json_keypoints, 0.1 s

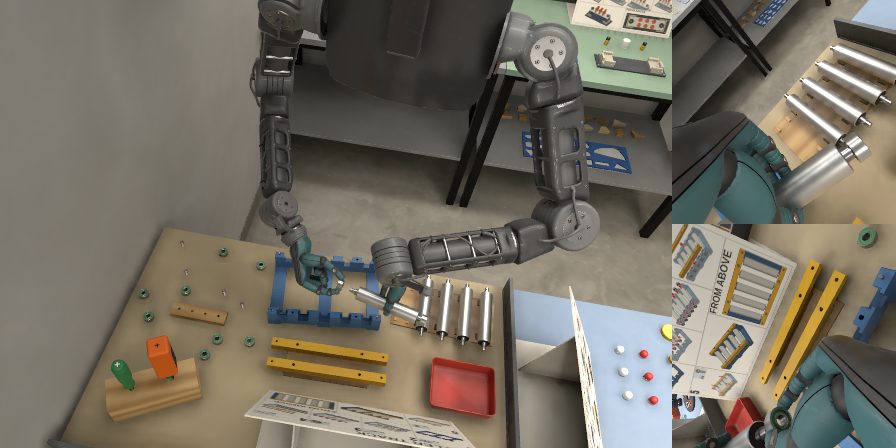R 324 -28 168, 13 99 -4, 60 -11 -79, 11, tips 15 28 124, 16 64 125, 7 45 63, -10 43 56. L 337 104 167, 30 -5 -95, 94 -14 30, 26, tips 15 -26 124, 21 -67 125, 4 -68 125, -13 -67 121. Base. Camera 981 114 1211, -61 -15 -78, -30 95 6
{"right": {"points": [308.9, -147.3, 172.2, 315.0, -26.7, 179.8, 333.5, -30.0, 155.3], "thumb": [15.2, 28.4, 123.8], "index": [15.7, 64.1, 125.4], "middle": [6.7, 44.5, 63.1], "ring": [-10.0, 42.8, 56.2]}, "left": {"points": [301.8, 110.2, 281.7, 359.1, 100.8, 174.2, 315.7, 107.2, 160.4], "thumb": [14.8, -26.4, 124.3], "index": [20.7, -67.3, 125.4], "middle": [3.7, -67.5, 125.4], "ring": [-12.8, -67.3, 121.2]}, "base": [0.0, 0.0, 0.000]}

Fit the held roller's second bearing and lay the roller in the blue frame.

{"right": {"points": [308.1, -147.5, 172.1, 317.1, -27.4, 175.4, 329.1, -29.5, 159.5], "thumb": [17.2, 38.4, 121.8], "index": [17.0, 54.1, 122.7], "middle": [6.6, 44.0, 63.8], "ring": [-10.0, 42.8, 56.1]}, "left": {"points": [301.9, 110.3, 282.4, 352.2, 102.0, 172.6, 322.8, 106.3, 163.2], "thumb": [14.8, -49.5, 117.3], "index": [20.2, -54.3, 121.7], "middle": [4.1, -61.1, 123.4], "ring": [-12.5, -63.8, 120.2]}, "base": [0.0, 0.0, 0.001]}
